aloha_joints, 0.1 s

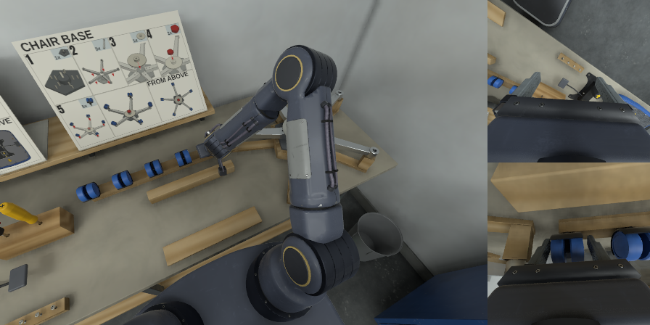R joints 2 49 11 108 -123 30 112, 573 -142 833, 61 0 -79, 0 100 0, 72. L joints -21 -26 -36 110 -35 87 16, 227 424 1083, 0 0 -100, -48 88 0, 110. Torso joints 505. Base. Camera 37 -30 1507, 51 -24 -82, -43 -90 0
[-0.369, -0.458, -0.634, 1.920, -0.606, 1.517, 0.286, 1.00, 0.042, 0.862, 0.187, 1.884, -2.144, 0.524, 1.959, 0.65, 0.505, 0.000, 0.000, 0.000]

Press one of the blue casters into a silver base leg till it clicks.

[-0.369, -0.457, -0.634, 1.919, -0.606, 1.517, 0.286, 1.00, 0.041, 0.860, 0.186, 1.884, -2.142, 0.519, 1.953, 0.29, 0.505, 0.000, 0.000, 0.000]
